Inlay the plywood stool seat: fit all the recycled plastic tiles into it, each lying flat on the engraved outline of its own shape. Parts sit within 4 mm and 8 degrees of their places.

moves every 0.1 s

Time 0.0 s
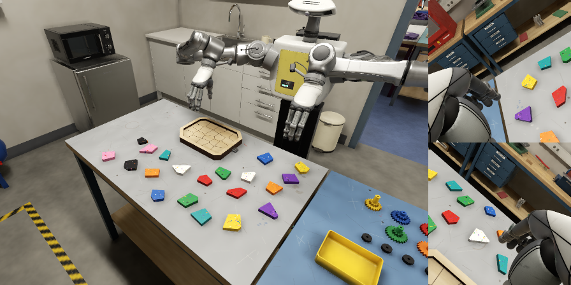C536 R493618484501600500447500415104t509490633i525612635m507613635r489613631e466592579 L572608417499600500554501584104t509510633i525388635m507387635r489387631e671562408

R501499501 L501499501
hold
Rr500489501
Rr499455493
Ri501500500r499437468
Rr500446443
Rr501475449
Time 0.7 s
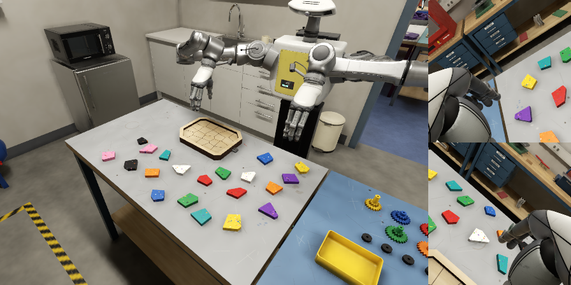C536 R493618484501600500447500415104t509490633i526612635m507613635r488548600e466592579 L572608417500600500554501584104t509510633i525388635m507387635r489387631e670561408

Rr501495472
hold
hold
B501504502
B504516508
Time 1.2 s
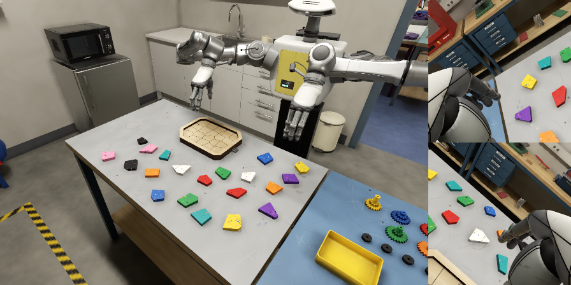C536 R493618484501600500447500415104t509490633i526612635m507613635r489543572e467592578 L572608417500600500554501584104t509510633i525388635m507387635r489387631e671561408

L503500499 B507531515
B510544522
B512553526
B513556528
B512552526
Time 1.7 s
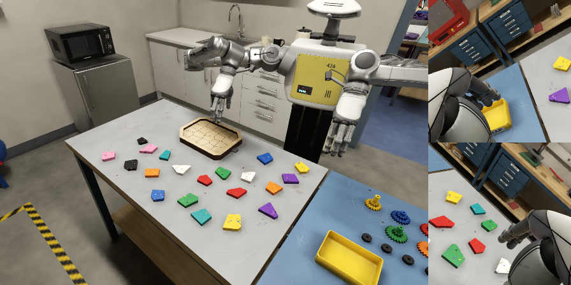C536 R516618456501600500454500411104t509490633i526612635m507613635r489543572e482592548 L601609396499600500547500588104t509510633i525388635m507387635r489387631e700562396

B510544522
B507532516
B504517509
hold
hold
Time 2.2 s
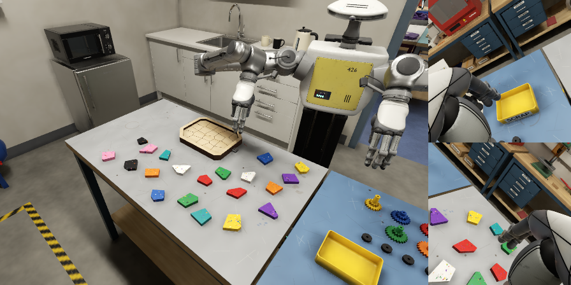C536 R532618441500600500458500409104t509490633i526612635m507613635r489543572e492592532 L619608385499600500542501591104t509510633i525388635m507387635r489387631e717561390

R498500502
hold
hold
hold
hold
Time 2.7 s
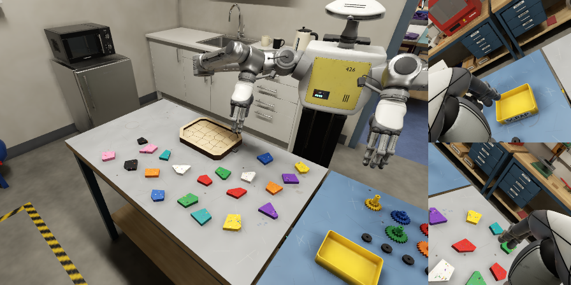C536 R531618441501600500458500409104t509490633i526612635m507613635r489543572e492592532 L618608385499600500542500591104t509510633i525388635m507387635r489387631e717562390

hold
R500497498t501504501i500497501m500498500
R500497493500501500500t501508501i500494501m500494500
R500509482500502500500t502510500i500491500m500491500
R500525472500502501500t502510500i500490500m500489500
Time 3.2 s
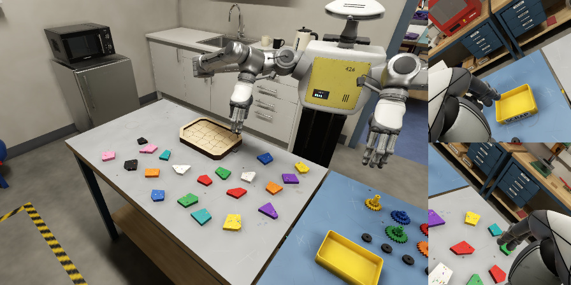C536 R530619438501600500457501410092t510498634i526605636m506607635r489543572e492594528 L618608386500600499542501591104t509510633i525388635m507387635r489387631e717562390

R498537464499503501500t502510500i500491499m500489500
R497543461499504501500t502510500i500491500m500489500
R497545460499504501500t501504500i500490500m500489500
R498546460498504501500t501504500i500495500m500495500e512535471
R498546460498504501500t501503500i500496500m500496500
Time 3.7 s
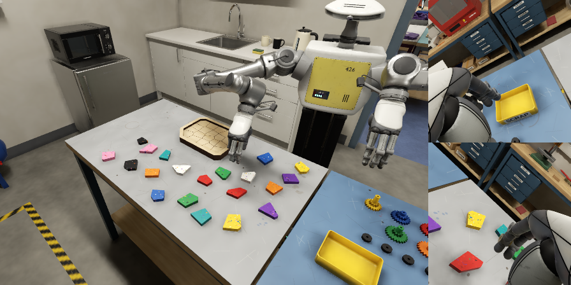C536 R528641418500600500451500413066t512509634i526591636m506591635r489543572e496609513 L618608385500600500542501591104t509510633i525388635m507387635r489387631e717561390

R498546462498504501500t500510500i500497500m500497500r500501499
R499542469498503501500t500501500i500499500m500499500
R499536477498503501500t500502500i500498500m500498500
R500527487t500497500i500501500m500501500
R501520495r500500501e507515496
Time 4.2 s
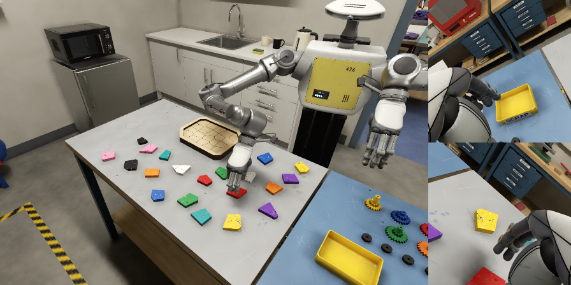C536 R527660403500600499447499415059t513514634i526589636m506588635r489544571e502620503 L618608385500600500542501591104t509510633i525388635m507387635r489387631e717561390

R501511499i500501500
hold
hold
hold
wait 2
R501498501
